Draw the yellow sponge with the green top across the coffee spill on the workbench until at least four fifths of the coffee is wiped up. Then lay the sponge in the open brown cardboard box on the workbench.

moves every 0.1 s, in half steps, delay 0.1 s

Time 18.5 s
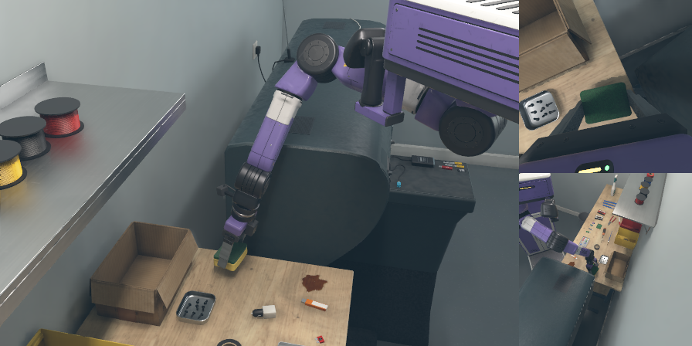C530 R484737542477596513546500589090e539602565

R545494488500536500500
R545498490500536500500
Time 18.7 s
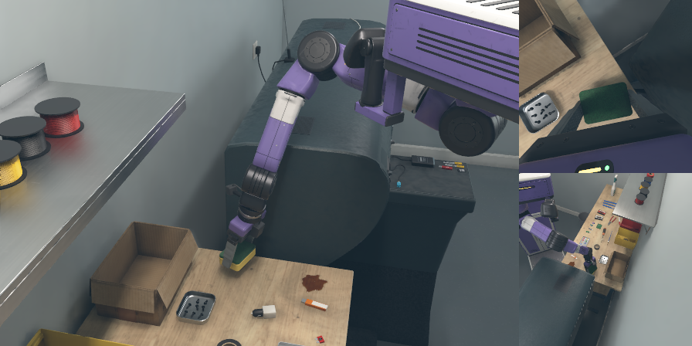C530 R488737541479596515558500581093e539602565

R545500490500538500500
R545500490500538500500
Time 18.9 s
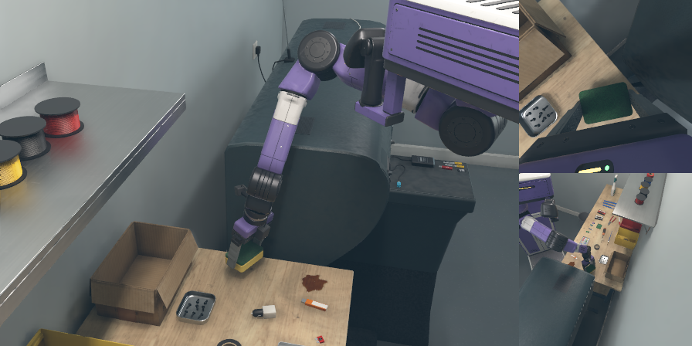C530 R493737540481596518569500572094e539602565

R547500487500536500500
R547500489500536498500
